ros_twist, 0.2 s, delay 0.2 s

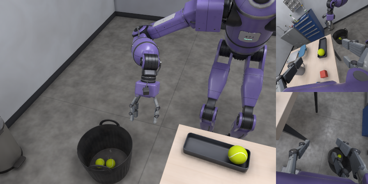R 526 -363 737, 48 4 -88, 3 -100 -3, 86. L 495 177 977, 29 -82 -49, -93 -12 -35, 128. Camera 1206 -91 1563, -68 -29 -67, -35 93 -5

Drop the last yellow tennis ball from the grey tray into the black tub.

right_twist: {linear: {x: 0.047, y: 0.177, z: 0.154}, angular: {x: 0.01, y: 0.03, z: 0.34}}
right_gripper: {position: 0.086}
left_twist: {linear: {x: 0.000, y: 0.000, z: 0.000}, angular: {x: 0.00, y: 0.00, z: 0.00}}
left_gripper: {position: 0.128}
